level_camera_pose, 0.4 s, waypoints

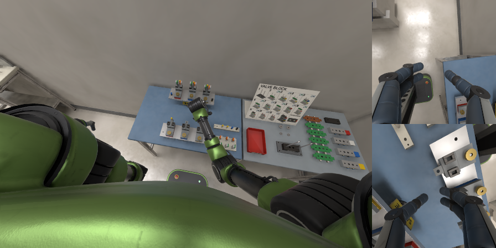R 92 788 442, -1 100 -2, -50 -2 -87, 22, tips 0 -20 146, 12 19 146, -12 19 146. L -520 625 245, -21 97 16, 37 -7 93, 41, tips 0 30 145, 12 -29 146, -12 -29 147. Base. Camera 962, 0 90 44, 100 0 0
R523697360499600498450498413022t500500500i500500500m500500500 L370656311479597516537493593041t500500500i500500500m500500500 B500500500

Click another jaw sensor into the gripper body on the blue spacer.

R562710360500600499450499413023t500501499i500501501m500501501
